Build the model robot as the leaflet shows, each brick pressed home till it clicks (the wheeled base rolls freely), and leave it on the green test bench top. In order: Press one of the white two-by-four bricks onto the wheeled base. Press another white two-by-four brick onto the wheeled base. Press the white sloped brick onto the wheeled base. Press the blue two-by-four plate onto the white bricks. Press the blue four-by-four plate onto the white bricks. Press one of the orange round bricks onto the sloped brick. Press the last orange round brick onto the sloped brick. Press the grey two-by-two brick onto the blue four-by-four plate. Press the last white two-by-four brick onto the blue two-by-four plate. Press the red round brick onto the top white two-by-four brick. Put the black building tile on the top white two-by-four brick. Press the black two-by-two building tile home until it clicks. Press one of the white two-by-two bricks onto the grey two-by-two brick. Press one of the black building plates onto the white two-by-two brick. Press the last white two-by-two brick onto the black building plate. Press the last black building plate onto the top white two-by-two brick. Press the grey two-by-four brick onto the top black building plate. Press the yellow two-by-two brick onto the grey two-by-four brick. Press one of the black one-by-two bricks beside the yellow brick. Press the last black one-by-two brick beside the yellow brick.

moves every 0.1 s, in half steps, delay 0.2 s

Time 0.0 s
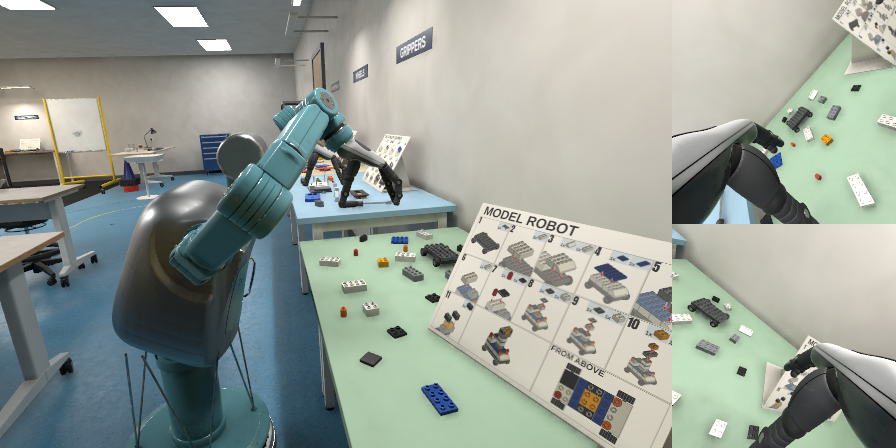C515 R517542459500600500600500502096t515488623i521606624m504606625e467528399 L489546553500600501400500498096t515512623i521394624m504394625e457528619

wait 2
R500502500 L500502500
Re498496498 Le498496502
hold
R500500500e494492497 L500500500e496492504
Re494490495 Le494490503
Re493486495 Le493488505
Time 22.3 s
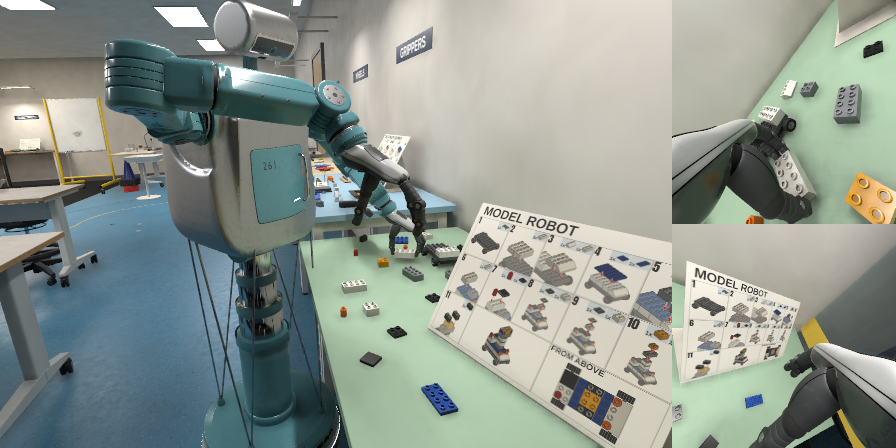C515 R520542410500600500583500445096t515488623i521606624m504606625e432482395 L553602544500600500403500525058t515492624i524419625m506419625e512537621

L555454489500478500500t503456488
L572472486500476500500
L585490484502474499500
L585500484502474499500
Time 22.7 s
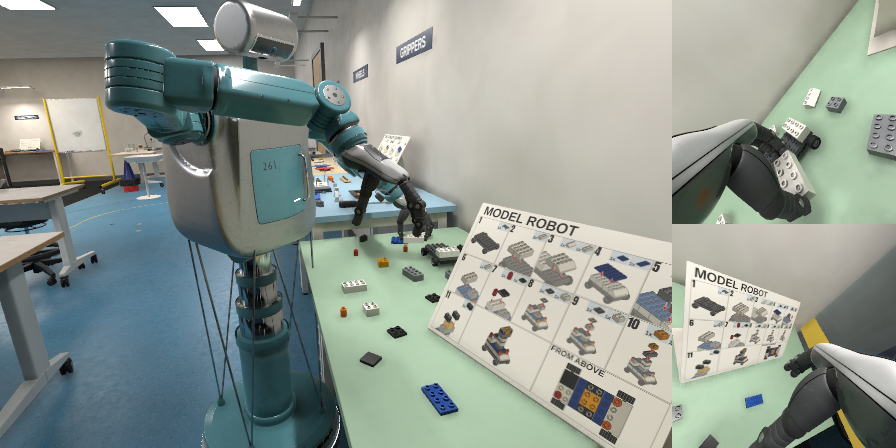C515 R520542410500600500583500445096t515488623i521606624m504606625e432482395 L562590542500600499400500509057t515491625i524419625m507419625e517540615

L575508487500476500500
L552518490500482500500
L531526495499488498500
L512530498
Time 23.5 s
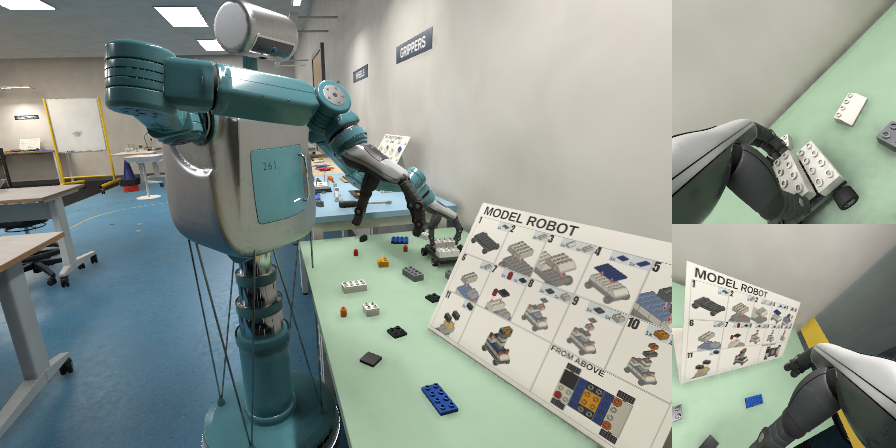C515 R520542410500600500583500445096t515488623i521606624m504606625e432482395 L582596539500600500401500487057t515491624i524419625m507419625e521548601

hold
L500502500
L498502496498498501500
L499506494
L500510496
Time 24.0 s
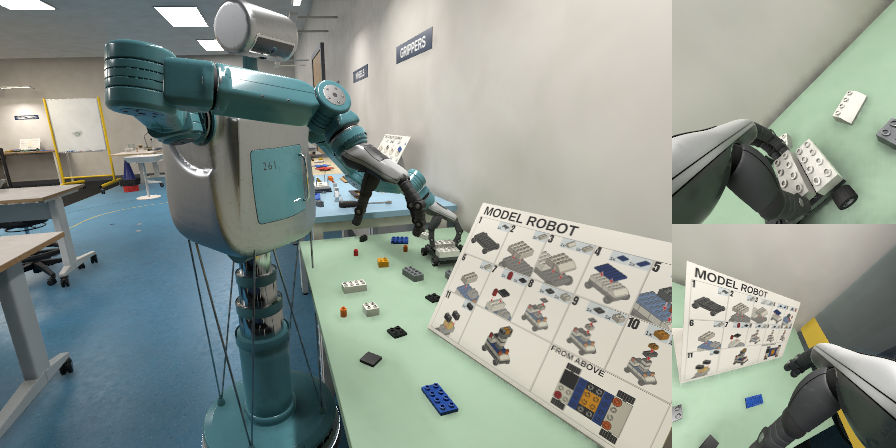C515 R520542410500600500583500445096t515488623i521606624m504606625e432482395 L582597539500600500401500487057t515491624i524419625m507419625e521549600

L499512498
L500514500
L500514500
L498518501500500500500
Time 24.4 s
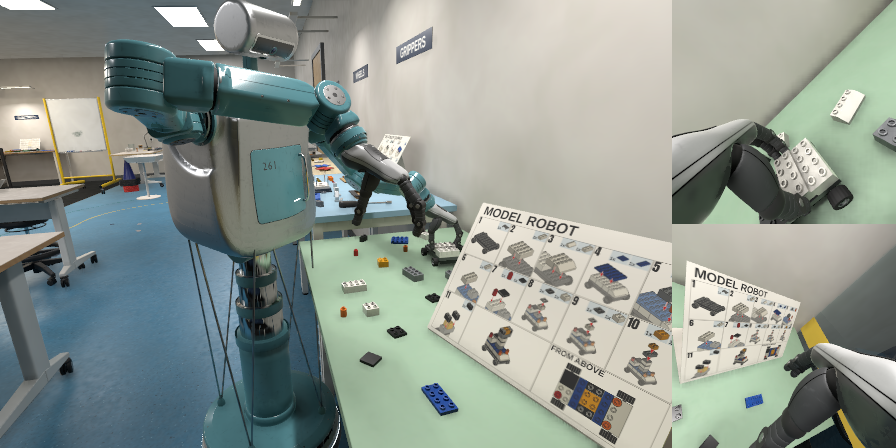C515 R520542410500600500583500445096t515488623i521606624m504606625e432482395 L582599538500600500401500486057t515491624i524419625m507419625e520550599

L499522503
L497526504
L497528504
L497528504
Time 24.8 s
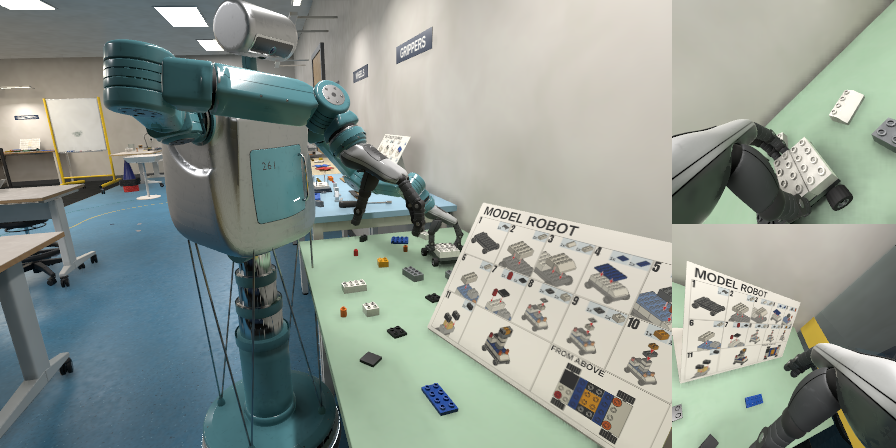C515 R520542410500600500583500445096t515488623i521606624m504606625e432482395 L582599538501600499401501487057t515492624i524420625m507420625e520550599

L497526504
L497528504
L497530504
hold
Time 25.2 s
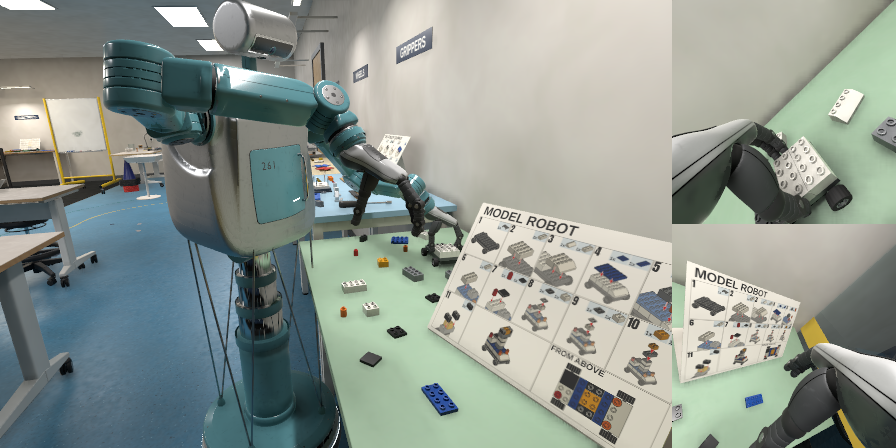C515 R520542410500600500583500445096t515488623i521606624m504606625e432482395 L582600538501600498401501487057t515492624i524421625m507420624e520550599

hold
hold
L499510503501500502500t501475497i499511498m499511498
L496514505t500499500i500500501m500500501
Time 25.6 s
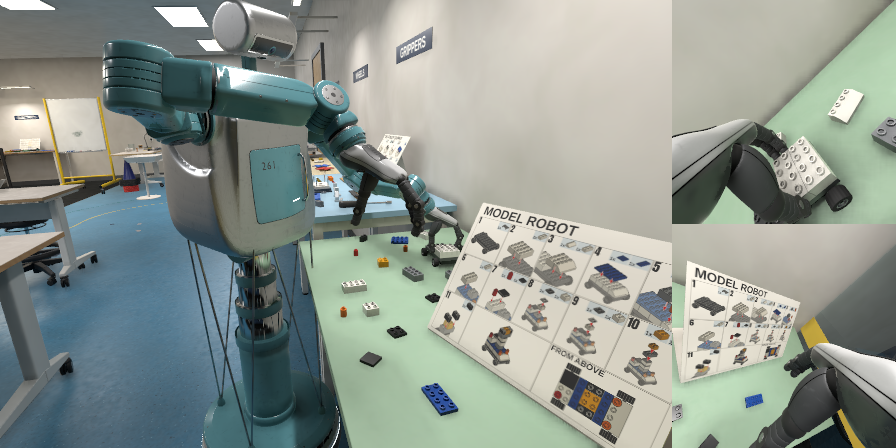C515 R520542410500600500583500445096t515488623i521606624m504606625e432482395 L582600537501600498401501487057t515493624i524421625m507421624e520550599

L496514505501500502500t500501500i500499500m500499500
L496508505t500501500i500498500m500499500
Lt500502500i500499500m500499500
L497496499t500502500i500498500m500498500
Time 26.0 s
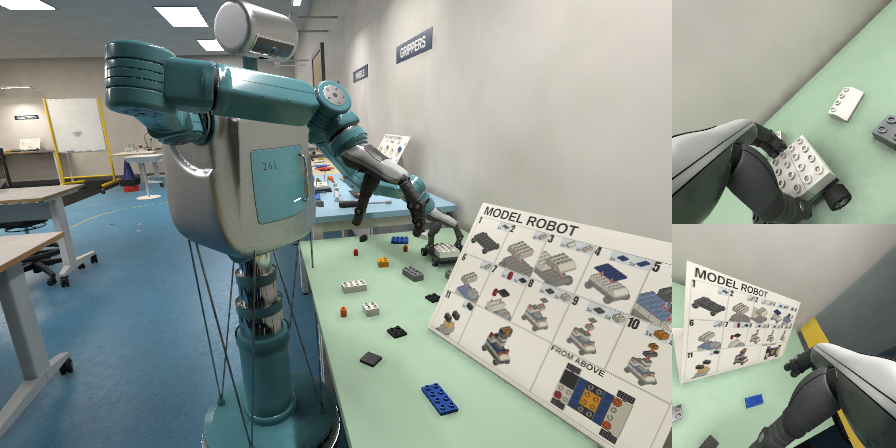C515 R520542410500600500583500445096t515488623i521606624m504606625e432482395 L582602538500600499401500486062t515495624i524419625m507418625e520550599

L499480498t501505500i500492500m500491500
L501462502t501508500i500487500m500484500
L506460506500506500500t500505500m500489500
L511470512500514500500t500502500i500495500m500496500
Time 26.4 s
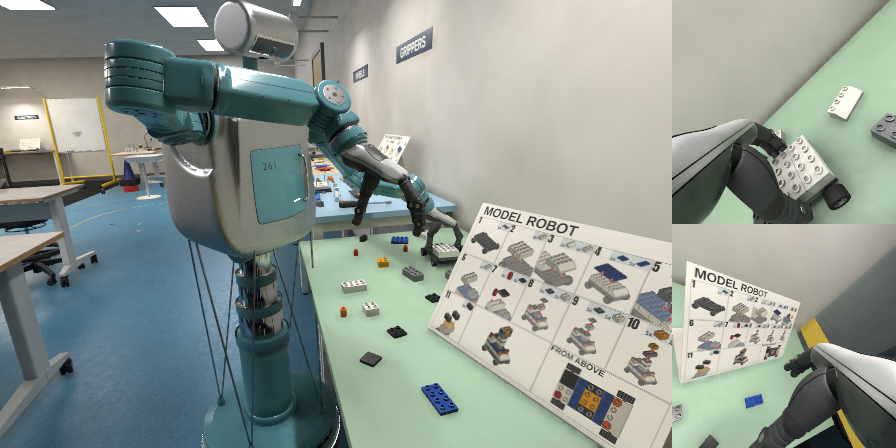C515 R520542410500600500583500445096t515488623i521606624m504606625e432482395 L582599538500600499401500487071t515499624i524413626m507412625e520549600

L525480525500522500500
L539486543501528502500
L549490553501534502500
L554492558500536500500t500499501
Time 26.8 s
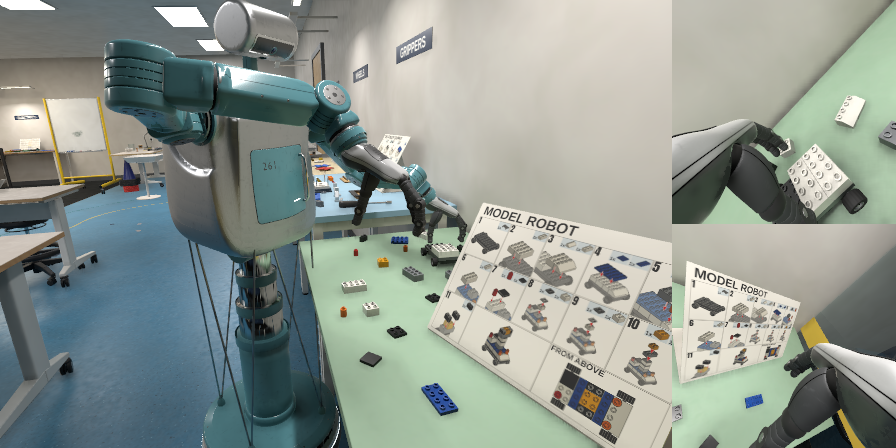C515 R520542410500600500583500445096t515488623i521606624m504606625e432482395 L585593542500600499400500499083t515503624i524405626m507405625e522543607

L551494561500536500500
L549494562500538500500t500499500
L540498567500538500500
L530504573499536498500
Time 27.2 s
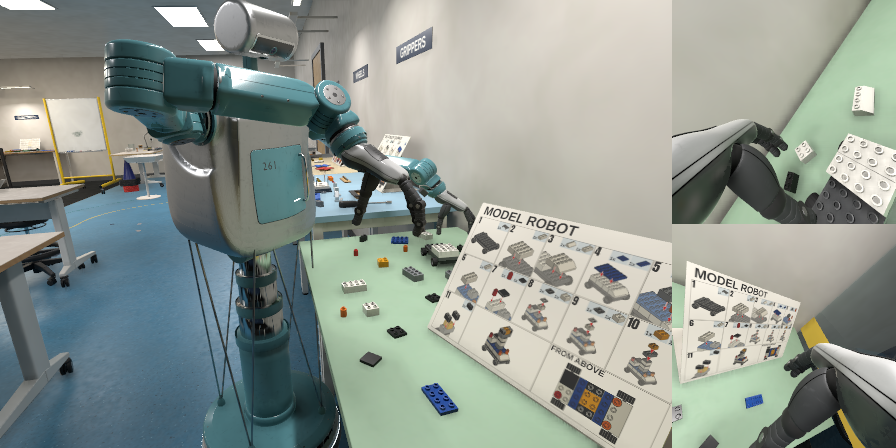C515 R520542410500600500583500445096t515488623i521606624m504606625e432482395 L596591555499600500403499525082t515502625i524405626m507405625e525530617

L516510576499536498500
L500514577500538500500
L483518575500538500500
L470522571500536500500
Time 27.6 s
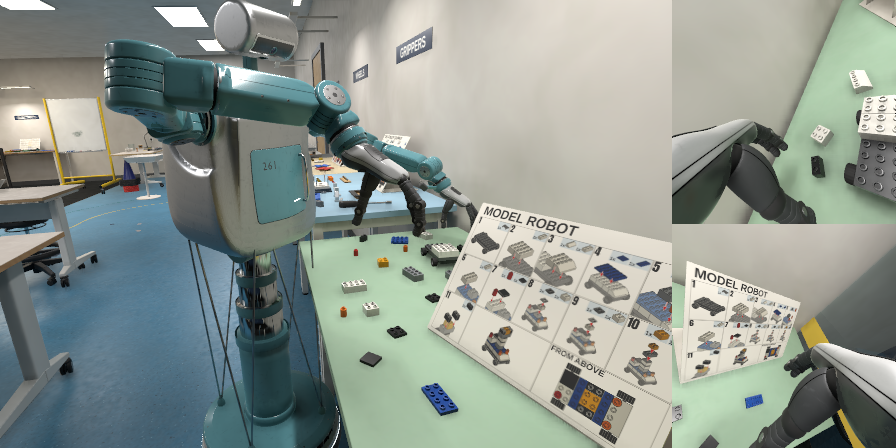C515 R520542410500600500583500445096t515488623i521606624m504606625e432482395 L601592571500600500414500551081t515501624i524405626m507405625e525518623

L462522565500536500500
L459520563501538502500
L456516562501540502500
L452512560498538501500
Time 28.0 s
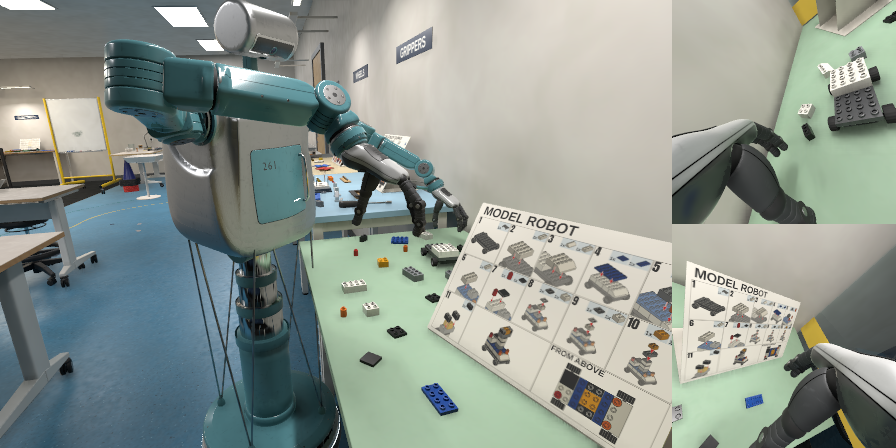C515 R520542410500600500583500445096t515488623i521606624m504606625e432482395 L595597586500600500431500572081t515501624i524405626m507405625e521513628

L450508554498536501500
L453506548500532500500
L466512534502524499500
L481516519501514502500
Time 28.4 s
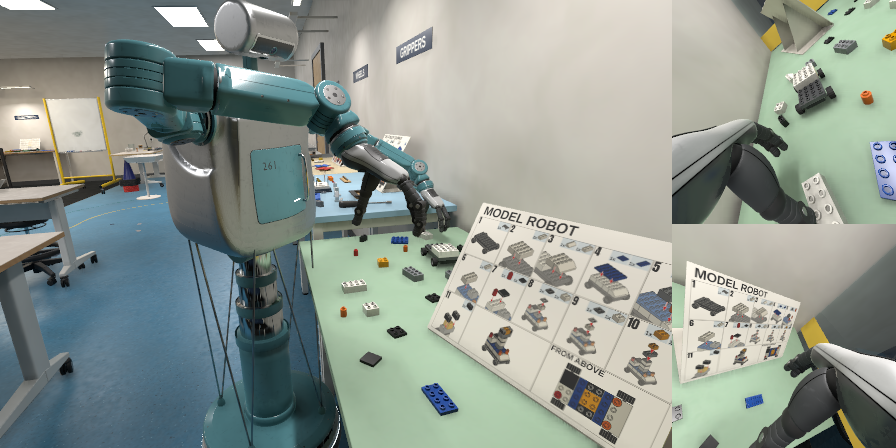C515 R520542410500600500583500445096t515488623i521606624m504606625e432482395 L584599599500600499453501588082t515501624i524405626m507405625e515515631

L493512508501508502500
hold
hold
hold
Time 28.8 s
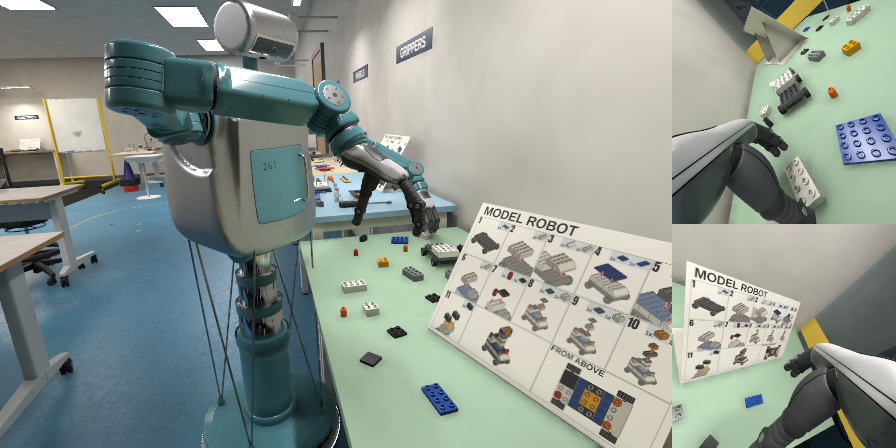C515 R520542410500600500583500445096t515488623i521606624m504606625e432482395 L581601602500600500462500592082t515501624i524405626m507405625e514518631

L500512500500498500500t500494500i500504500m500506500
L498526501
L499530503t500495500i500504500m500505500
L499524503t500495500i500504500m500505500
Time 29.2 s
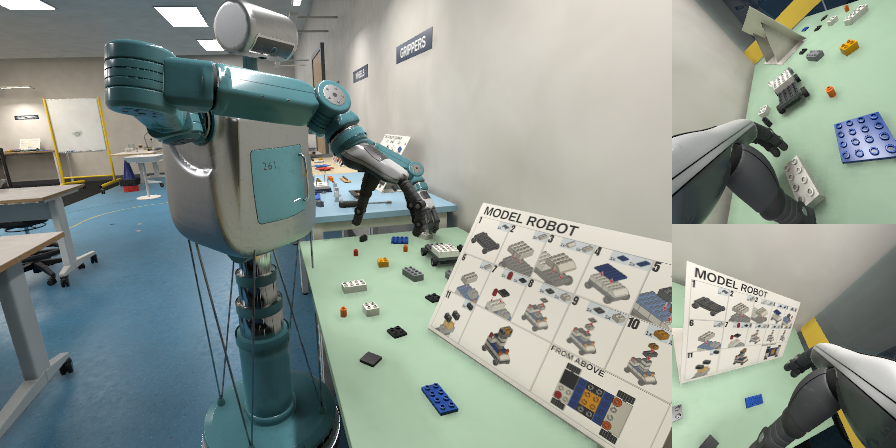C515 R520542410500600500583500445096t515488623i521606624m504606625e432482395 L581603602500600500461500592076t515498624i524407626m507408625e514520630

L500514500t500495500i500504500m500505500
Lt500495500i500504500m500505500
Lt500495500i500504500m500505500
Lt500500501i500504500m499500500
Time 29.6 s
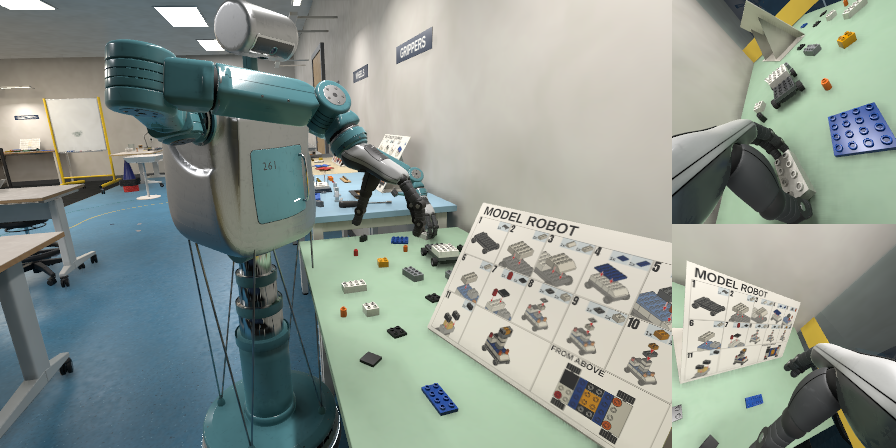C515 R520542410500600500583500445096t515488623i521606624m504606625e432482395 L580607602500600500461500592064t515492624i524412626m507414625e514523629

Lt500501500i500504500
Li500499500
L500498500500498500500t501483498i499506499m500508499
L502488499500496500500t502466494i499514498m500516497e499480507
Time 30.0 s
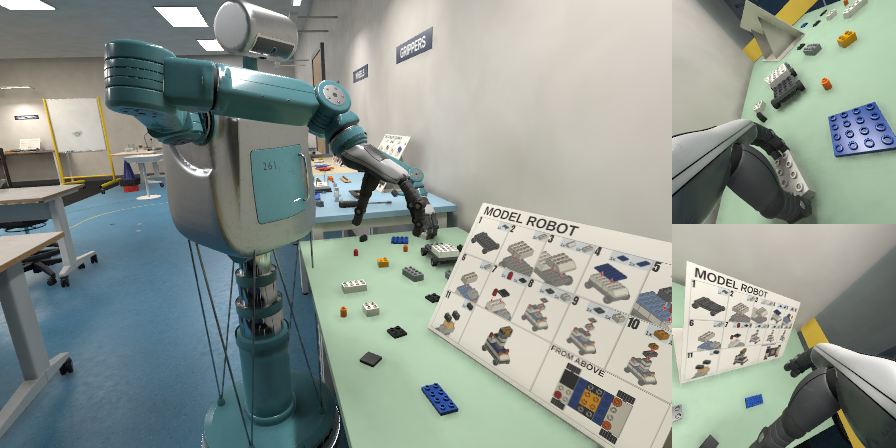C515 R520542410500600500583500445096t515488623i521606624m504606625e432482395 L580607602500600500461500592063t515493625i524416626m506415625e514523629

L507476492500492500500t503456489i498522497m500522495e503472510
L519478476500484500500t503458489e507474505
L531486461500476500500t503457488i498524496m499524494e519480497
L542488451499470498500
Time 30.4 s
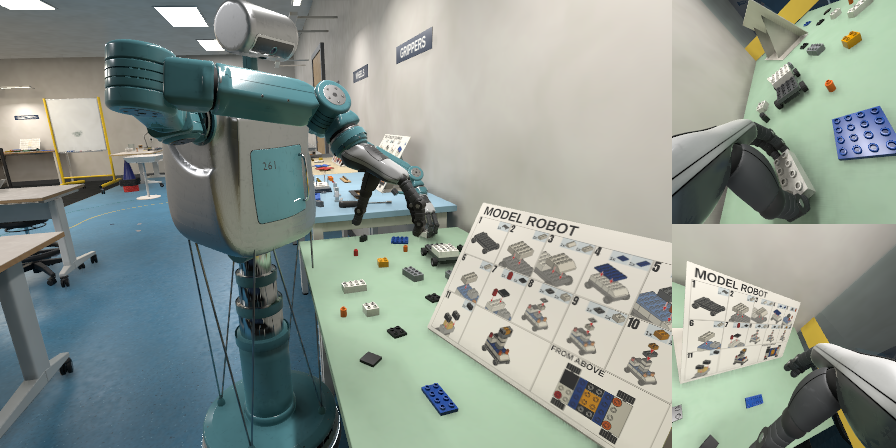C515 R520542410500600500583500445096t515488623i521606624m504606625e432482395 L582604600500600500455500589057t515489624i523417625m506417625e515518630

L546490446500464500500t503456487
L548488445500462500500
L550482446499464498500
L548478445499464498500
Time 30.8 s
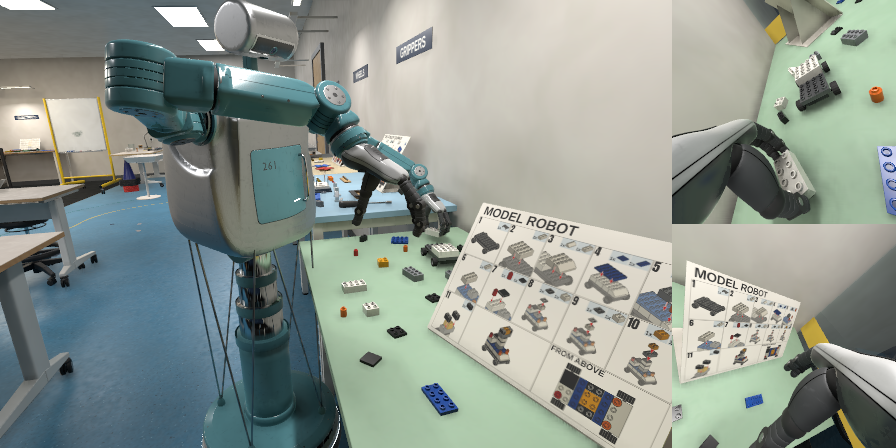C515 R520542410500600500583500445096t515488623i521606624m504606625e432482395 L591602591499600500437499577057t515489624i523417625m505417625e521515628

L545476444500462500500
L533476439498462501500
L520478435497464499500
L496480434499464498500
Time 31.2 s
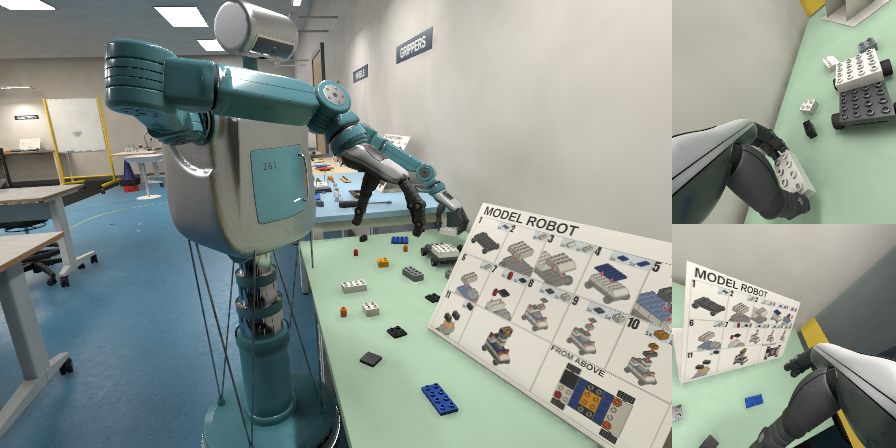C515 R520542410500600500583500445096t515488623i521606624m504606625e432482395 L601597579499600500418499558057t515489624i523417625m505417625e526516623

L477482435500462500500
L462486441499462498500
L453490446499462498500
L448492449500462500500
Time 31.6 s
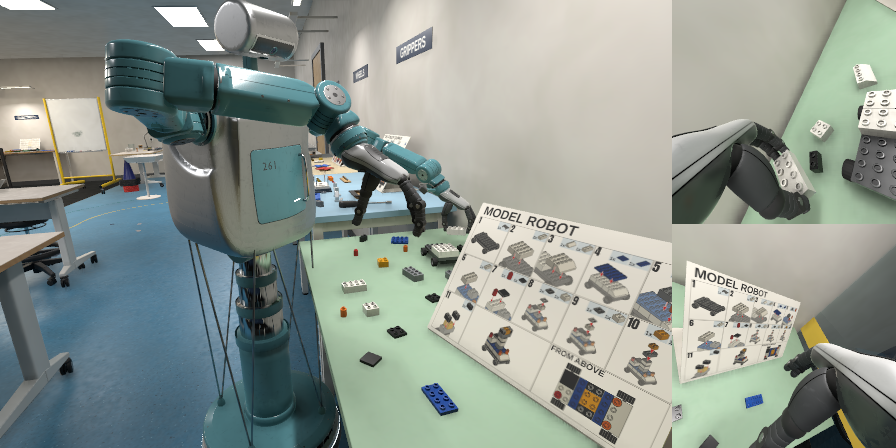C515 R520542410500600500583500445096t515488623i521606624m504606625e432482395 L599593564499600500406499534057t515489624i523417625m505417625e526522621

L446494450500462500500
L447496451500464500500
L450500457500468500500
L462508468500474500500
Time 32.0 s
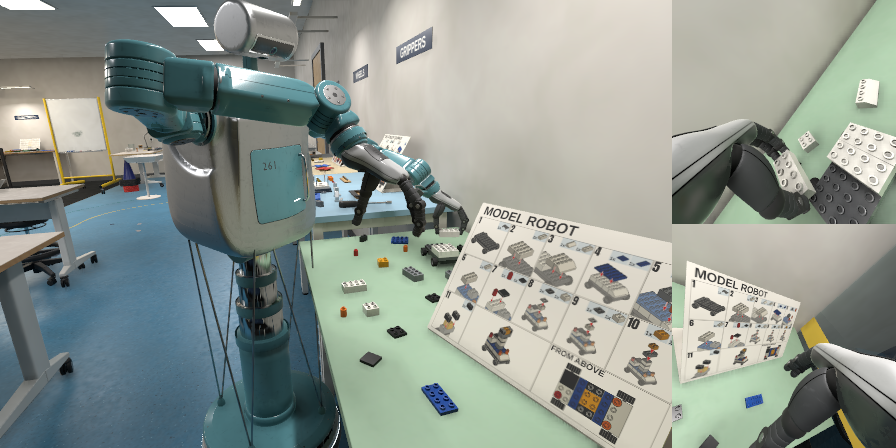C515 R520542410500600500583500445096t515488623i521606624m504606625e432482395 L587592553500600499400500506057t515489624i523417625m505417625e524532616

L476516481500482500500
L488522490501490502500
L496526497
L500518500
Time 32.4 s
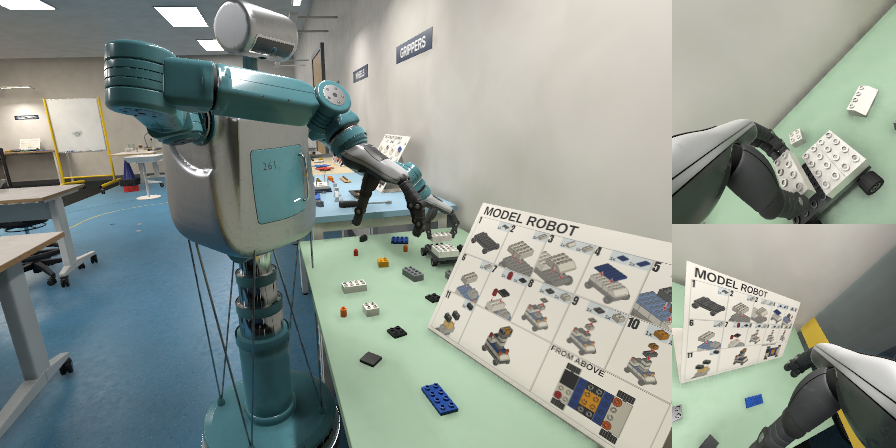C515 R520542410500600500583500445096t515488623i521606624m504606625e432482395 L580594547500600499401500489057t515489624i523417625m505417625e523539611

hold
hold
hold
L500500500502502499500
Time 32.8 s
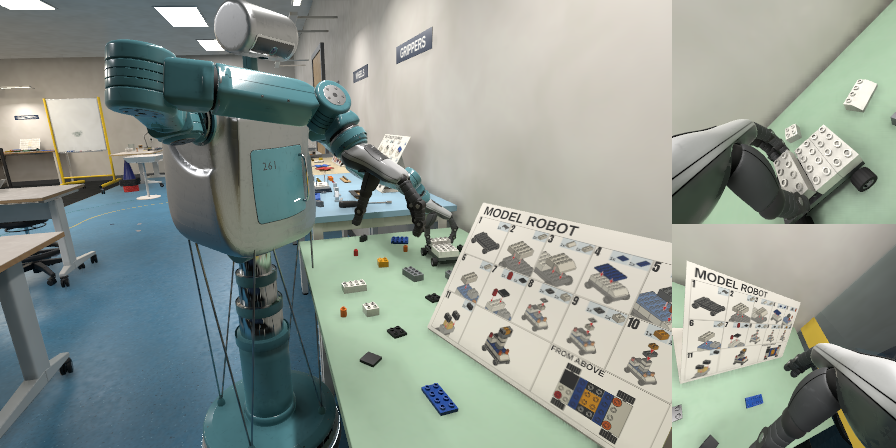C515 R520542410500600500583500445096t515488623i521606624m504606625e432482395 L580597547500600500401500489057t515489624i523417625m505417625e522540610

L500502496
L499506494501502502500
L500510496501502502500
L500512500
L500514500
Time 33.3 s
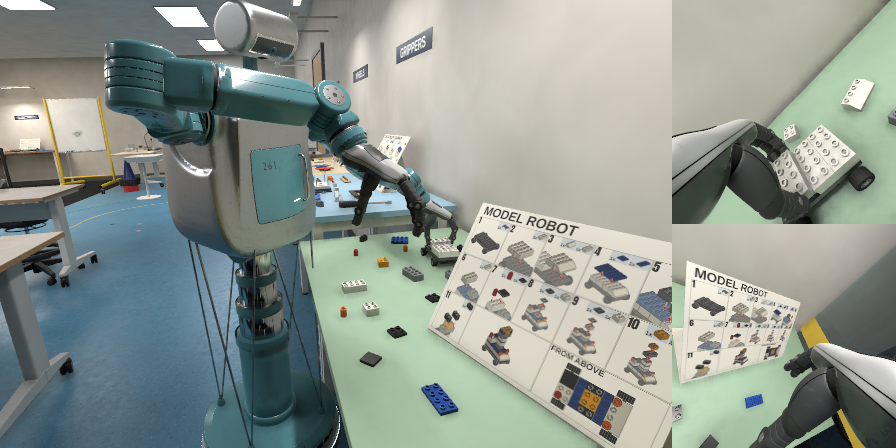C515 R520542410500600500583500445096t515488623i521606624m504606625e432482395 L580597546499600501401499490057t515489624i523417625m505417625e522541609

L500514500
L498520501
L498522501
L499526503
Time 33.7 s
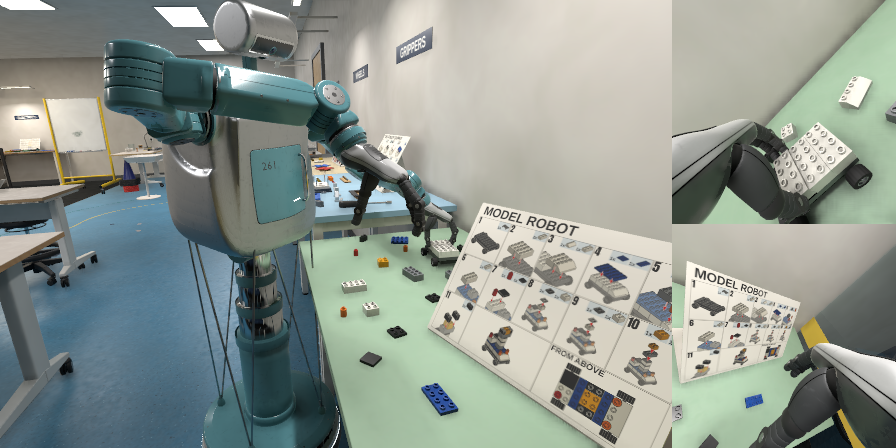C515 R520542410500600500583500445096t515488623i521606624m504606625e432482395 L580599546500600501400500490057t515490624i523418625m505418625e522542609

L497528504
L497526504
L497526504
L497528504
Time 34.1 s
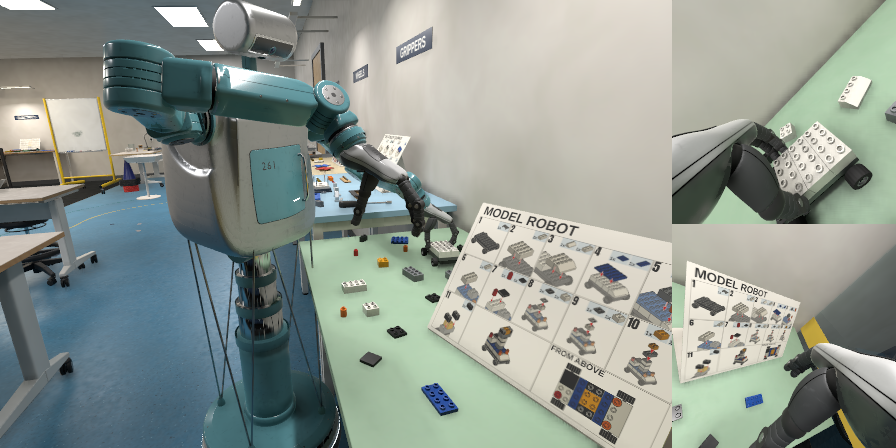C515 R520542410500600500583500445096t515488623i521606624m504606625e432482395 L580600546500600500400500490057t515490624i523418625m505418625e522542608

L497528504
L497530504
Lt504454487i499521497m500521495
hold
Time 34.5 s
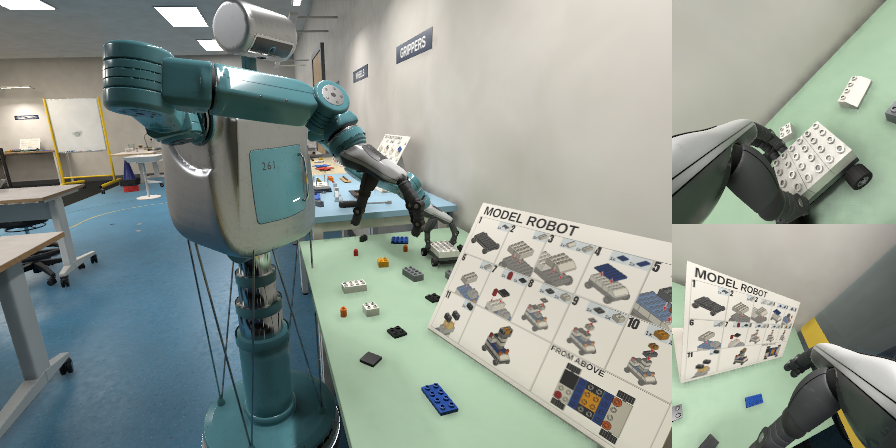C515 R520542410500600500583500445096t515488623i521606624m504606625e432482395 L581600546501600500400501490057t515491624i523419625m505419624e522543608

hold
hold
hold
hold
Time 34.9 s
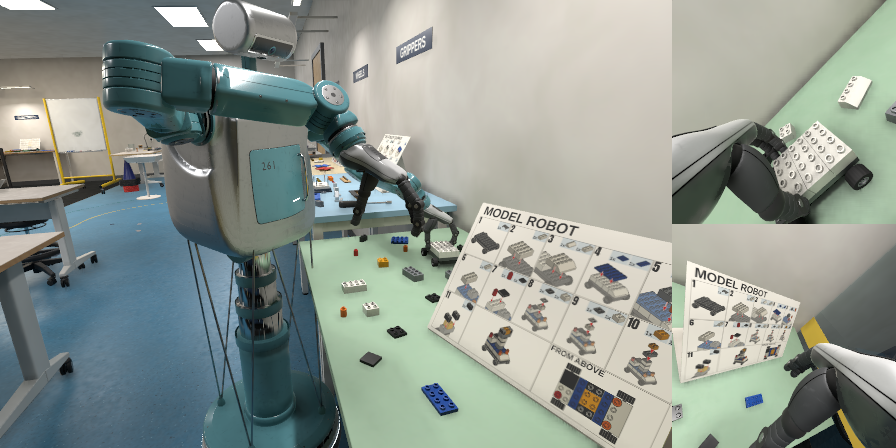C515 R520542410500600500583500445096t515488623i521606624m504606625e432482395 L581600546501600500400501490057t515491624i524419625m506419624e522543608

R505504509506502499500
R505510522517506498500
R507516535530510497500
R509518550545514494500
R509518563555520493500
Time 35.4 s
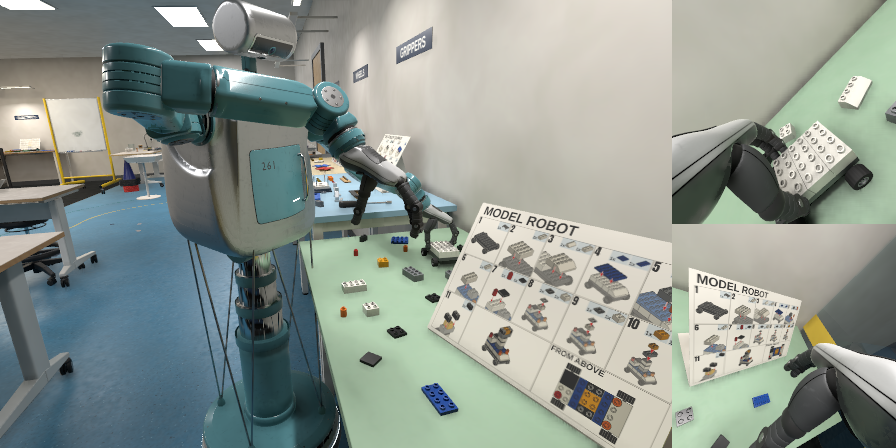C515 R520544414502599512581506442096t515488623i521606624m504606625e432484395 L581600546501600500400501490057t515491624i524419625m506419624e522543608

R510512574567528494500e491524496 L496528505
R515502578579534494500e488528495
R517490579590540495500e486536494
R520478575600548501500
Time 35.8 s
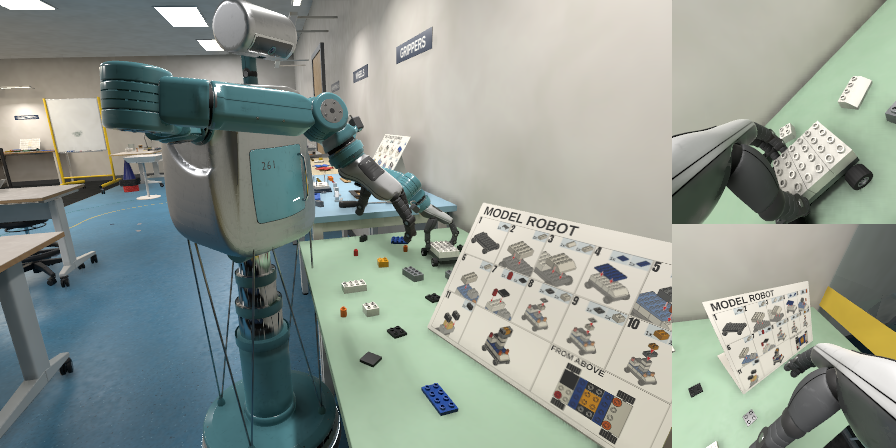C515 R522545431513582556570532436096t515488623i521606624m504606625e430490394 L581600546501600500400501490057t515491624i524419625m506419624e521543608

R524460562609556505500
R529448541618562509500
R533440514625566513500
R536440483630570519500
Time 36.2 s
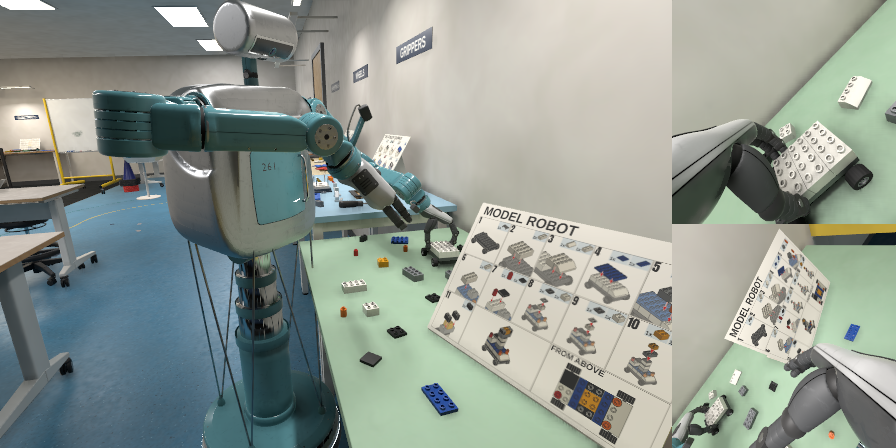C515 R527535446543521588545579459096t515488623i521606624m504606625e426499393 L581600546501600500400501490057t515491624i524419625m506419624e522543608

R534448450636572525500
R529464419639574527500
R521486391643574530500
R509512373643574530500
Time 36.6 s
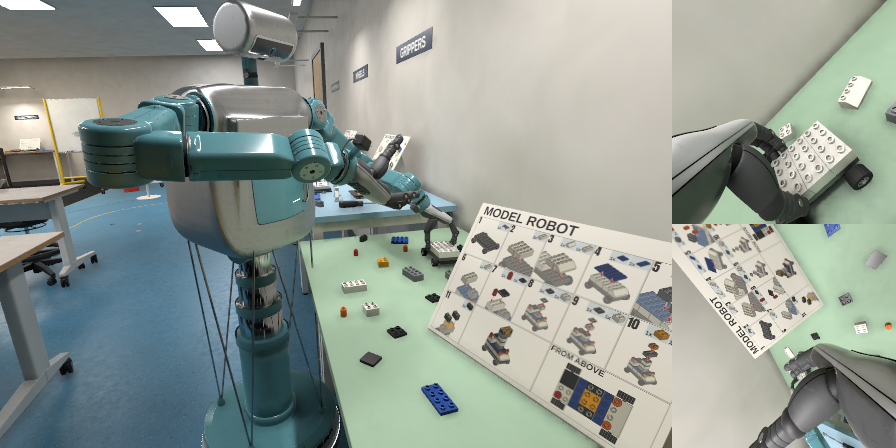C515 R535521434584463540525591533096t515488623i521606624m504606625e419508393 L581600546501600500400501490057t515491624i524419625m506419624e522543608

R493540363643576530500
R473566365642576528500
R456588376636574525500
R441604391630574523500
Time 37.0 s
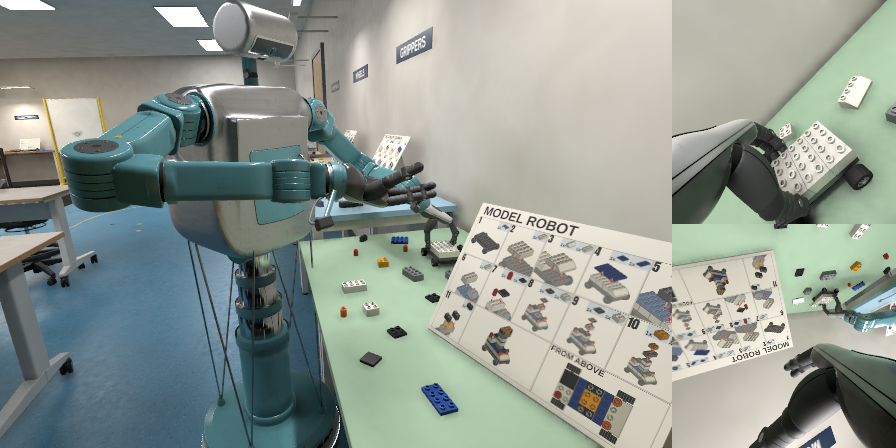C515 R534529402588489455547528584096t515488623i521606624m504606625e410516394 L581600546501600500400501490057t515491624i524419625m506419624e522543608

R427612410622576521500
R418614431612576519500
R414610453603572518500
R414600471593570516500
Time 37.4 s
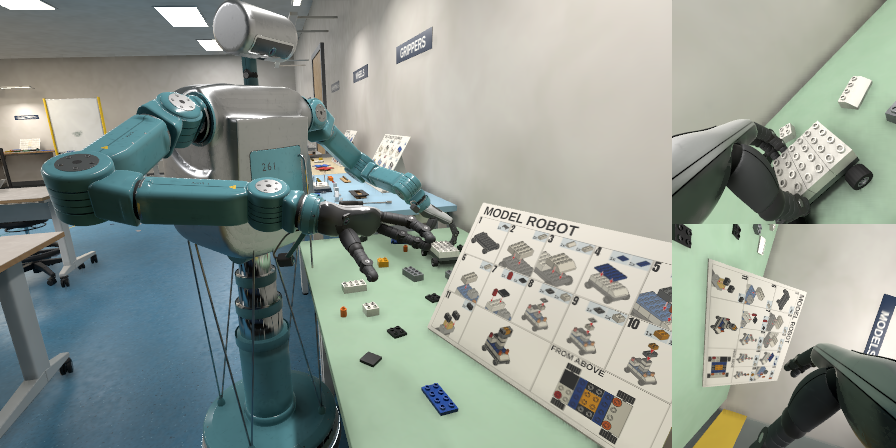C515 R517555381550557435586474544096t515488623i521606624m504606625e401520397 L581600546501600500400501490057t515491624i524419625m506419624e522543608

R416588486581566516500e472506511
R422576499572560516500e474506511
R429564506560554515500e477502508
R440552512548546513500e482500505
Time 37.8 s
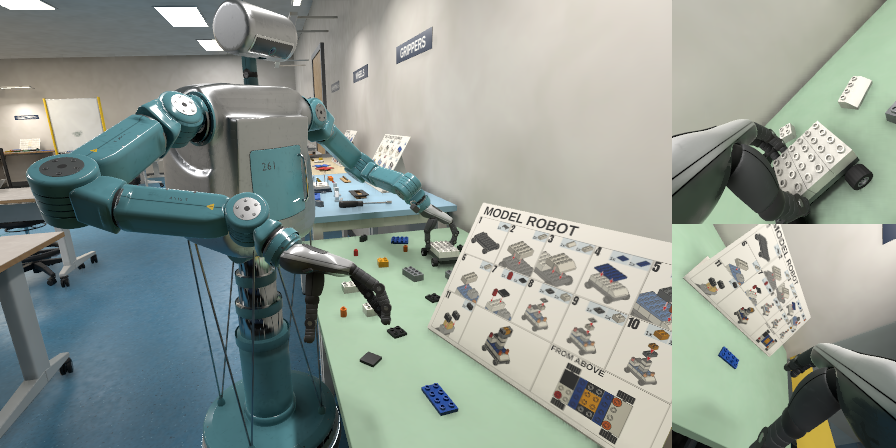C515 R496576378516593468595477481096t515488623i521606624m504606625e395520399 L581600546501600500400501490057t515491624i524419625m506419624e521543608

R452540512538538511500e486500503
R465526512530530509500e490500503
R475518509520520507500e492500502
R488510504509510504500
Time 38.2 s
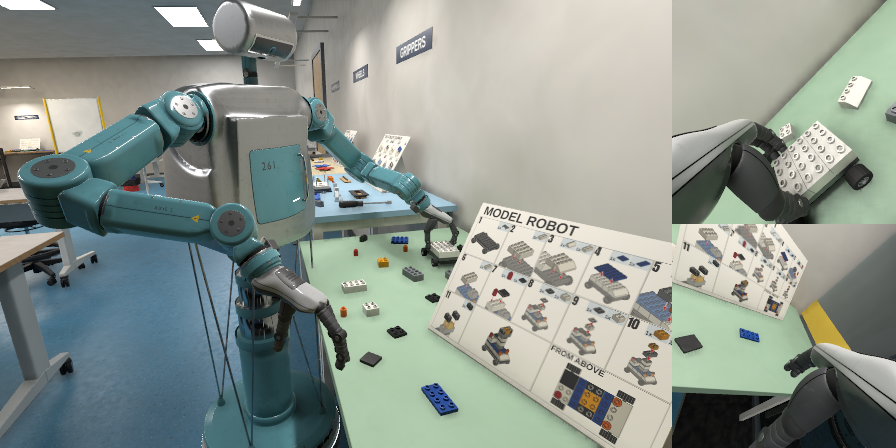C515 R484585382502600495586496449096t515488623i521606624m504606625e392520400 L581600546501600500400501490057t515491624i524419625m506419624e521543608

R496504502504504503500
R503500501
hold
hold
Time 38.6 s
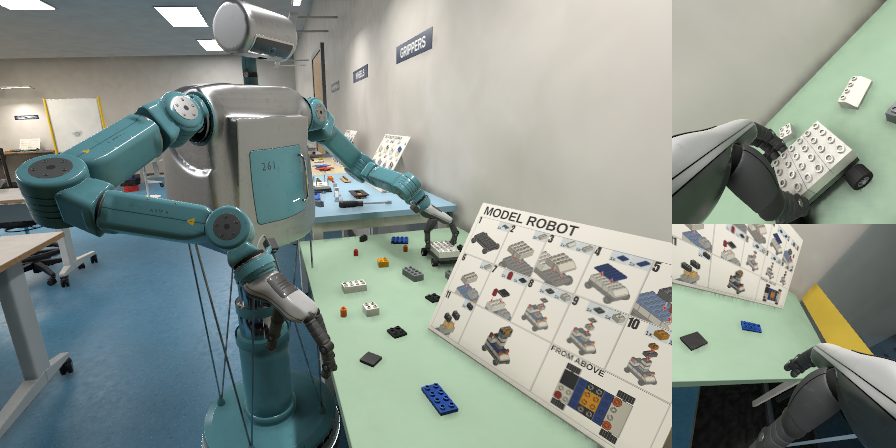C515 R482586382500600500583500445096t515488623i521606624m504606625e391520400 L581600546501600500400501490057t515491624i524419625m506419624e522543608

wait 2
R505500502
R507500501
hold
R504502500
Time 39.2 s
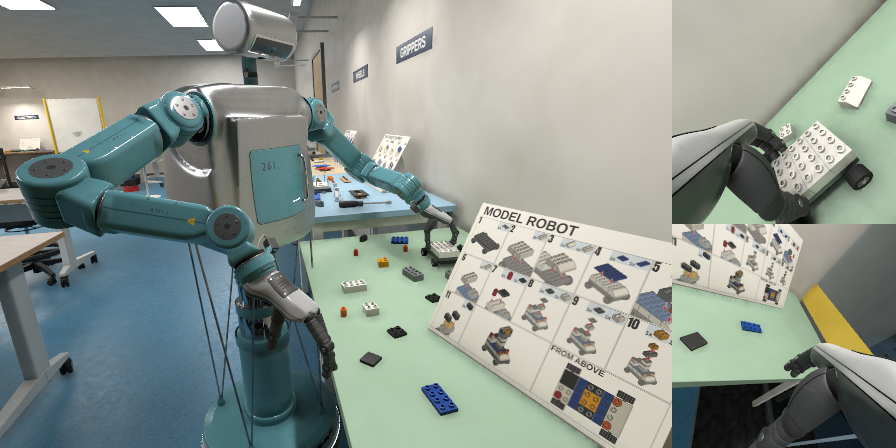C515 R482586382500600500583500445096t515488623i521606624m504606625e391521400 L581600546501600500400501490057t515491624i524419625m506419624e522543608

hold
Lt504456489i499520498m500519496
R507500512 L496524505t501478498i499510500m500510499
R509500529 L496518505t499500500i499500500m500501500
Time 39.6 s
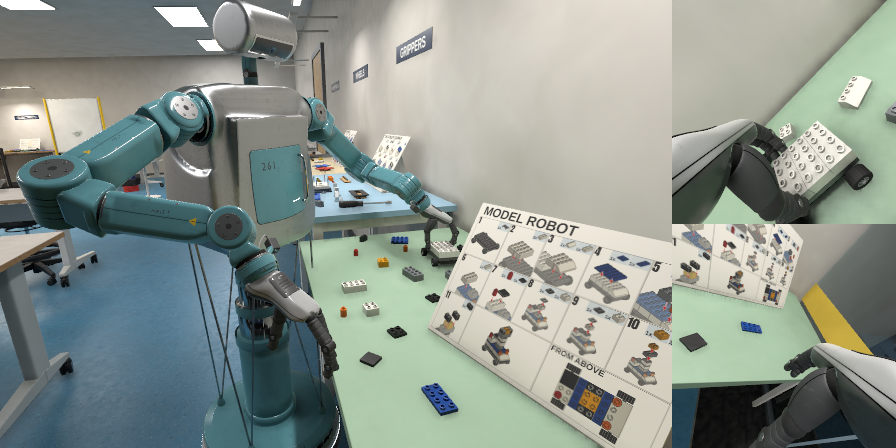C515 R483586382500600500583500445096t515488623i521606624m504606625e391521400 L581600546501600500400501490057t515491624i524419625m506419624e522543608

R513500550 L496514505t500501500i500499500m500499500
R517500566 L496506502t500501500i500499500m500499500
R517500579 L497496499t500501500i500499500m500499500
R519502587 Lt500503500i500497500m500498500
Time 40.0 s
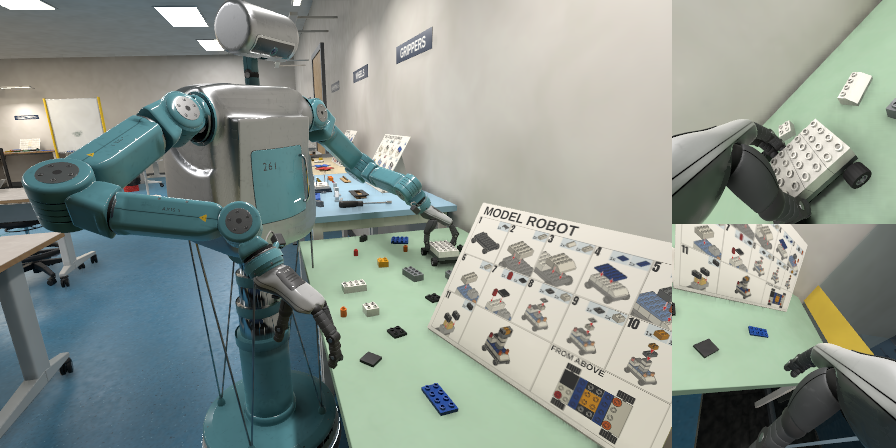C515 R485586392500600500583500445096t515488623i521606624m504606625e393524400 L580601546500600501400500490062t515493624i524416625m506417624e521543609

R520502584 L500486500t501508499i500491499m500491500
R517502575 L500470500t501507500i500491500m500490501
R512500561 L497450499t500503500i500496500m500494500
R509502547 L491432496t500499500m500499500
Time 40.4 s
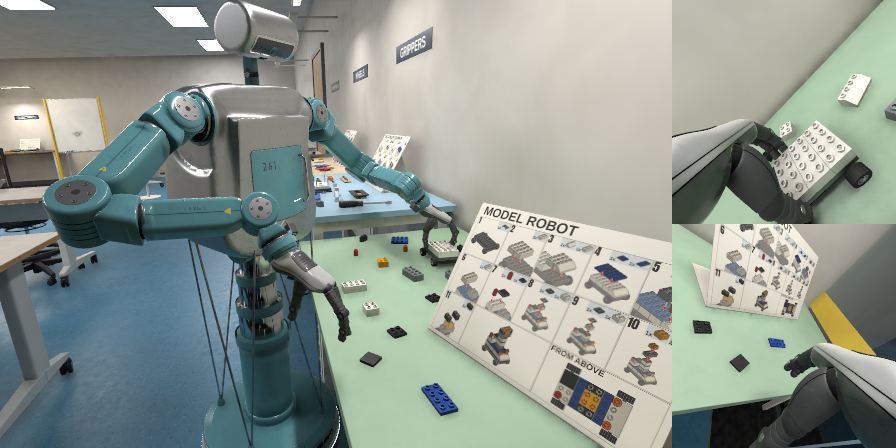C515 R489586410500600500583500445096t515488623i521606624m504606625e398532403 L580598546500600501400500490076t515500624i523409625m506409625e522542609

R506502528 L483418493t500498500m500501500
R504502512 L473410492500500500500
L468410490t500499500e518474504
R500500500 L465416489e520478499
